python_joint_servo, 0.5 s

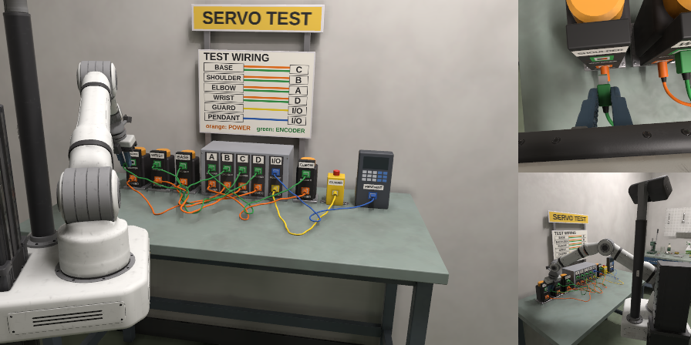R joints -91 53 65 -15 41 34, 85 770 125, 16 38 -91, 92 -40 0, 16. Torso joints 535. Base. Camera 198 -933 557, 23 94 -27, 97 -23 2
arm.servo_j([-1.588, 0.918, 1.140, -0.266, 0.707, 0.598])
arm.gripper.move(0.016)
torso.move(0.535)
base.move(0.000, 0.000, 0.000)

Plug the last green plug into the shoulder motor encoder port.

arm.servo_j([-1.577, 0.968, 1.039, -0.245, 0.754, 0.565])
arm.gripper.move(0.000)
